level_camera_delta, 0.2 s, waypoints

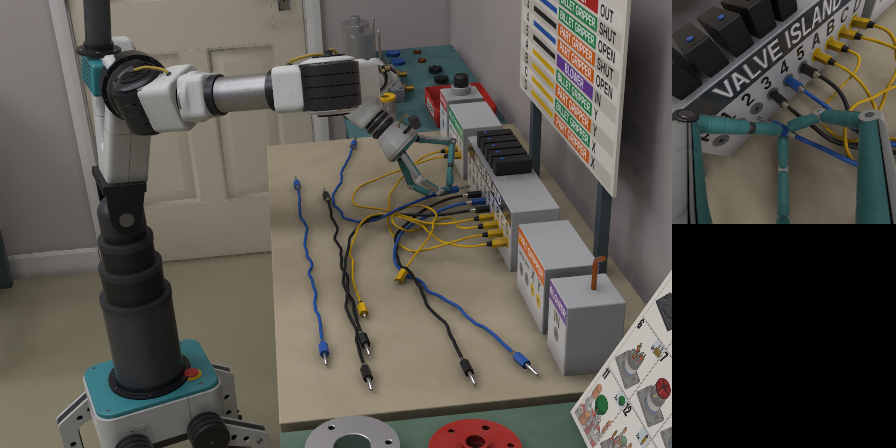R 198 839 1772, 68 66 -31, -72 57 -38, 11, tips 0 -9 165, 12 5 169, -12 6 168. Base. Camera 877, -3 45 89, 100 6 0

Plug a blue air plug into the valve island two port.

R506496493500500500489t500501500i494499497m506497497 B500500500
